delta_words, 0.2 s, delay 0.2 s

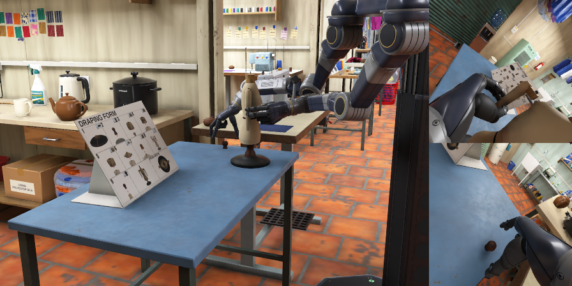R 43 458 2004, -1 100 0, -99 -1 -13, 96, tips 15 -12 123, 23 104 125, 6 106 125, -10 39 69, -22 39 61. L 128 291 1671, -94 13 30, 29 -5 95, 14, tips 15 -30 124, 24 -59 125, 6 -59 125, -10 -43 56, -22 -42 50. Base. Camera 520, 0 24 97, 100 1 0

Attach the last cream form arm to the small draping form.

R left 2 down 15 near 2 ccw 1 close 35t500522501i501479500m500479500r500501497l501500498 L open 7t500504500i500496500m500496500r500500500l501501500 B500500500
